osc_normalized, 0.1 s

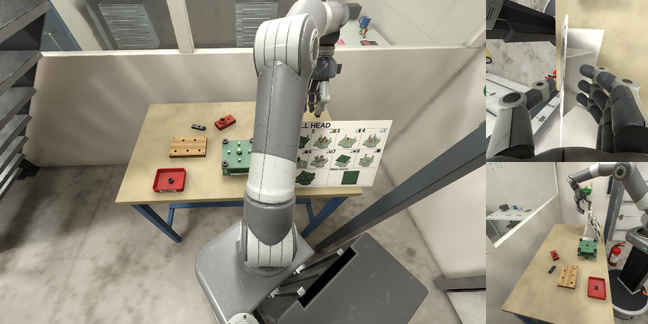R 314 -454 306, -35 24 -90, 75 -51 -43, 40, tips 0 -33 176, 30 30 178, 0 31 178, -30 31 178. Base. Head -36 55. Camera -2 114 795, 46 -34 -82, -59 -81 0

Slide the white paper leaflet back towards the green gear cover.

[-0.008, 0.004, -0.011, 0.000, 0.000, 0.000, 0.49, 0.000, 0.015, 0.001, 0.000, -0.016, 0.000, 0.000, -0.014, 0.003, 0.000, -0.013, 0.000, 0.000, 0.000, 0.000, 0.000, 0.000]
